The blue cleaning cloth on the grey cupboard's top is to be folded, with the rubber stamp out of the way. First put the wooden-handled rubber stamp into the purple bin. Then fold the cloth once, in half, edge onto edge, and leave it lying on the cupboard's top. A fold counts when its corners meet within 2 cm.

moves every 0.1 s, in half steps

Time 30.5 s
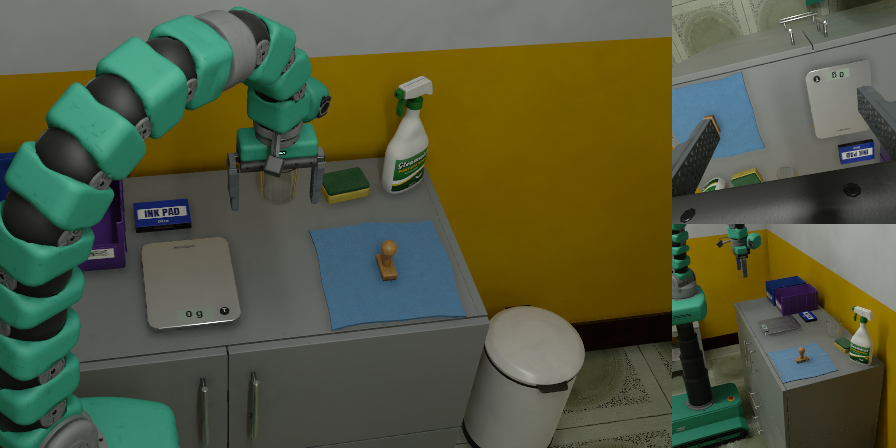C544 R495752519500600500402500479110e463662472

R500498500
R507510505500504500500
R516526516502512500500
R528544531504520500500
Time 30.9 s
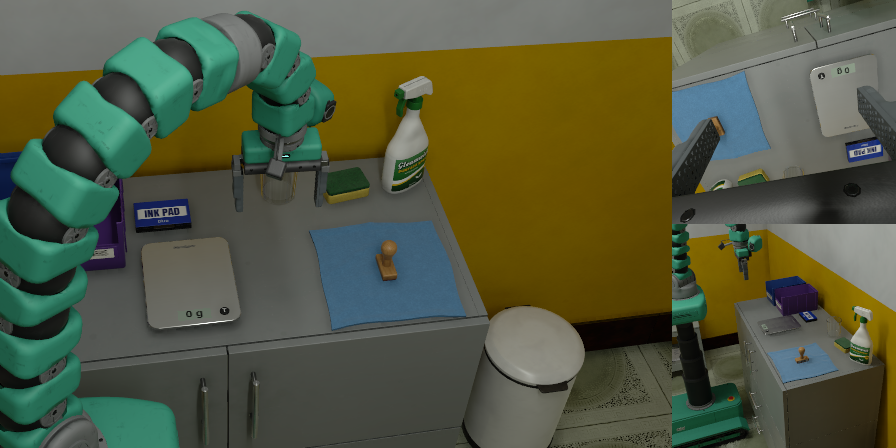C544 R497756521499600500401499484110e465663474

R537560544506526499500
R547570553508530497500
R549576555508532497500
R549576557507534495500
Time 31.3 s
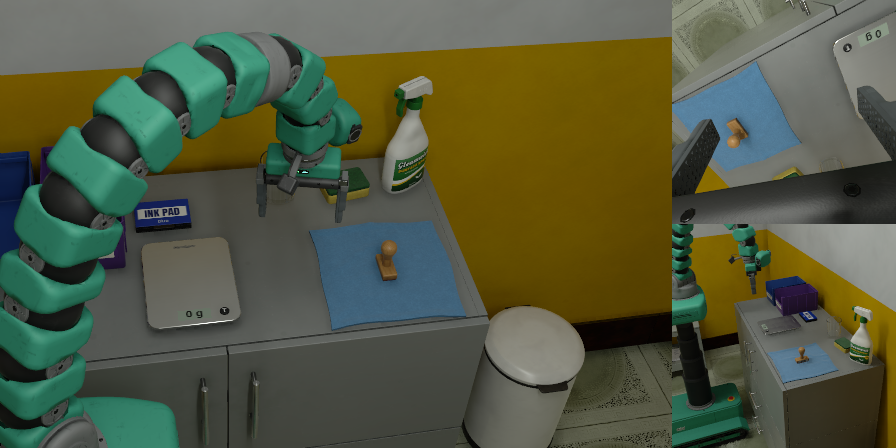C544 R506771532500600504400500506110e473672486

R551576554509534495500
R551576556509534495500
R553576556510534497500
R551576556509536495500
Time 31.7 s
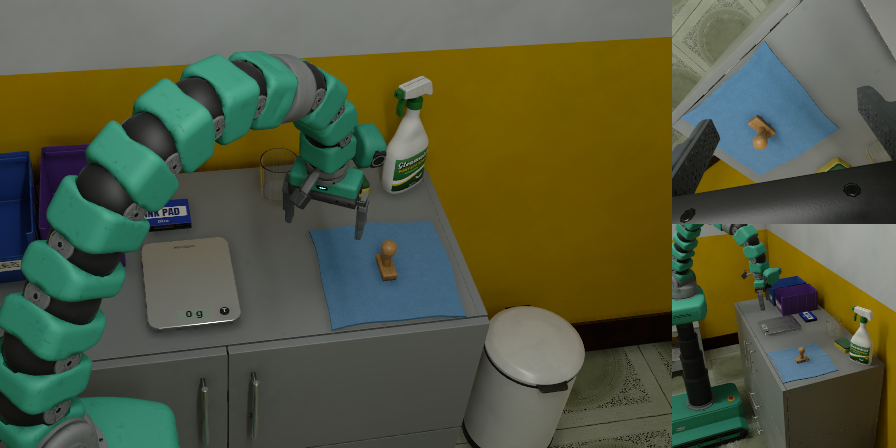C544 R517788543503600507405501531110e482685498

R551576554509536495500
R549576555509534495500
R551576558509534495500
R549570553509532495500
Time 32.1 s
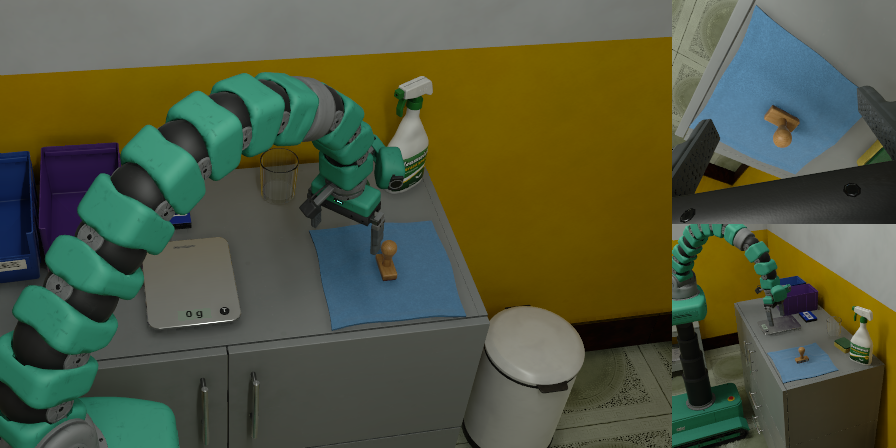C544 R527804555507599510416501553110e489700509

R544564545509528495500
R534546536507522495500
R523534525506516497500
R514516514
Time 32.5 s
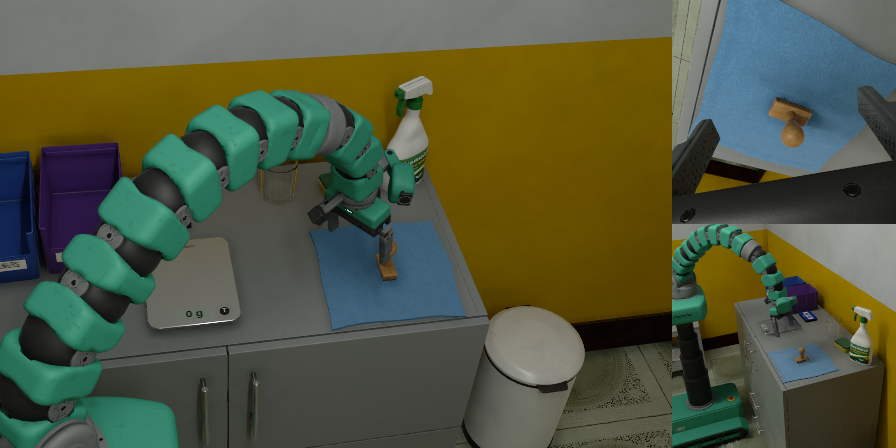C544 R533815561510599512424500565110e494712516

R507502505504504498500
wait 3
R500498500
hold
R500496500
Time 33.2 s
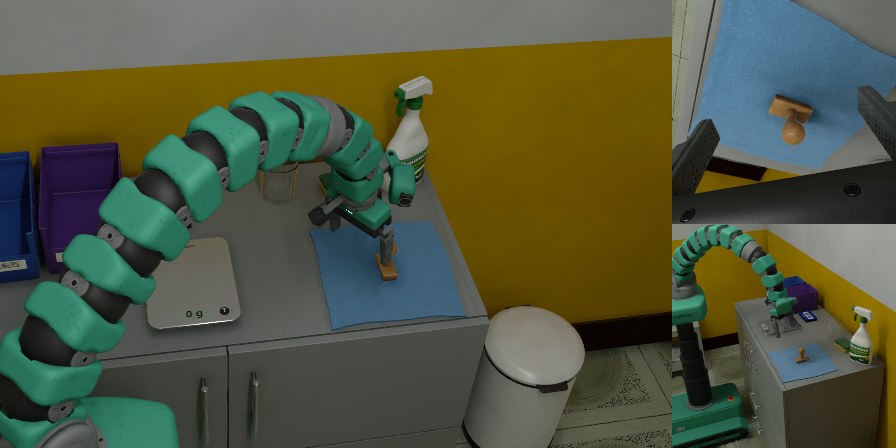C544 R533815562511598513425500566110e494712516

hold
hold
hold
R514510512500500500491
R527522527500500500474
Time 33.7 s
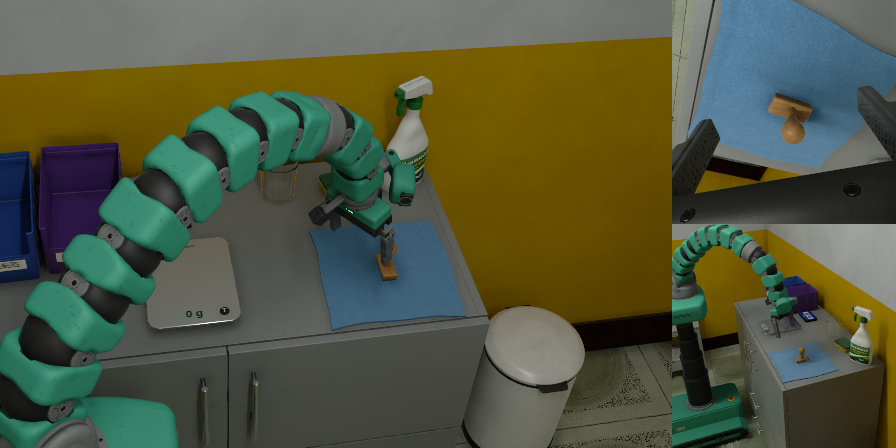C544 R534815563511598513425500566110e495714517

R543538541
R548546547500500500471
R550552548
R541552543
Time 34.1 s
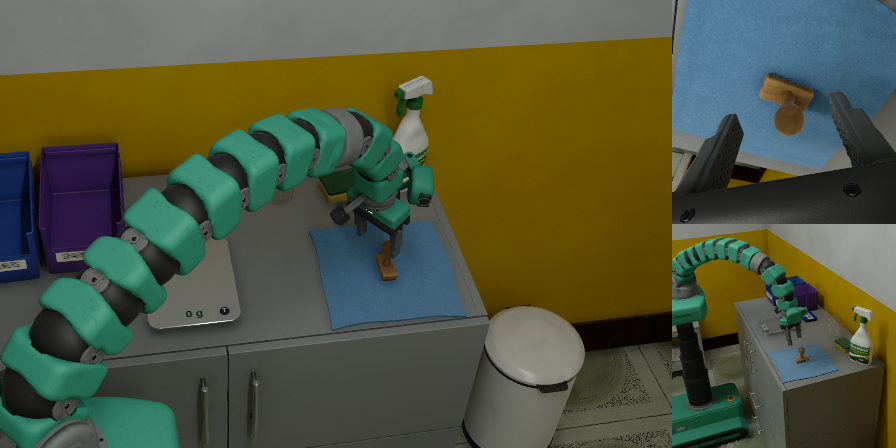C544 R544825572510599512425500566069e502729524

R534548534
R525546525
R518542518
R514534514
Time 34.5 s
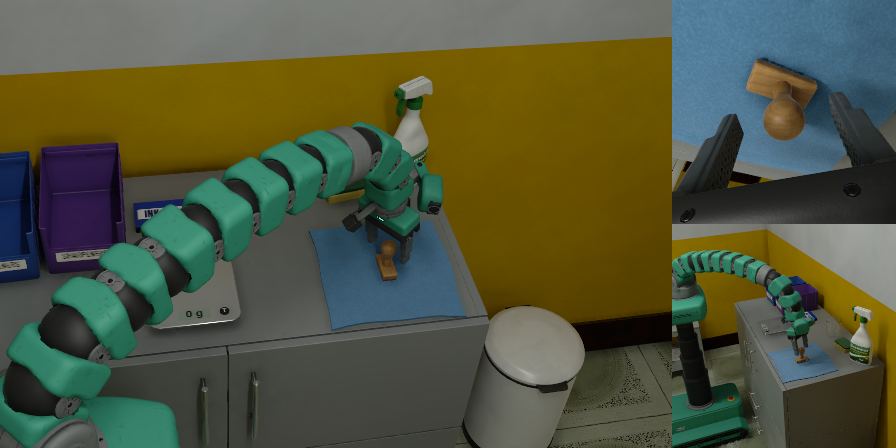C544 R550835578511599512425500566069e505744529

R507520507
hold
hold
hold
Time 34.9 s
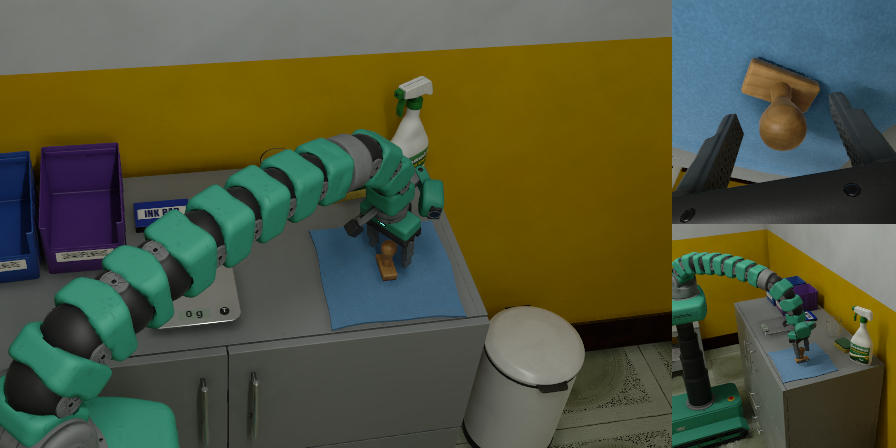C544 R550837579511599513425500566069e506747529

R500496500502500500460
R500498500500500500460
R500498498500500500460
R500498500500500500482
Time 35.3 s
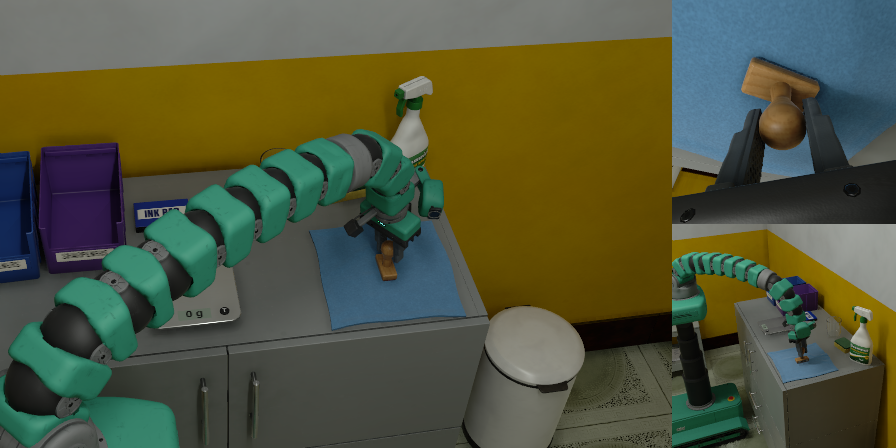C544 R550837579511599513425500566030e506747529

R500492498
R496474500
R490446501
R474422503500498500500
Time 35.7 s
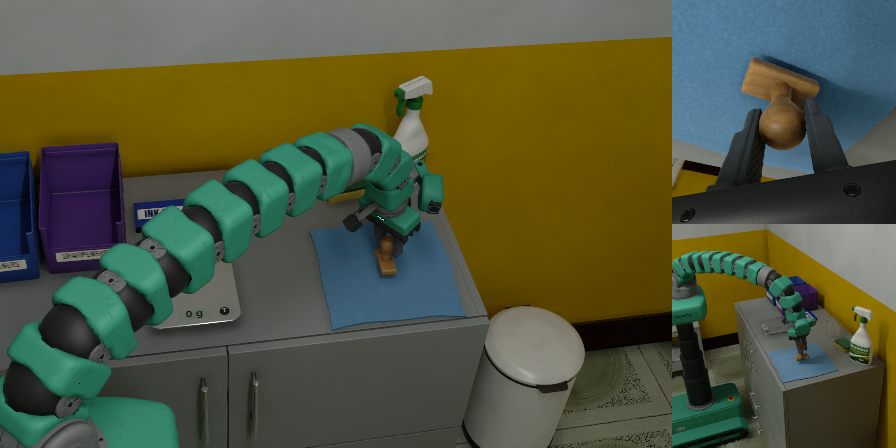C544 R549832579512598513425500566030e505743529

R454412503500496500500
R426424507498488500500
R409440511498480500500
R395460512498476502500
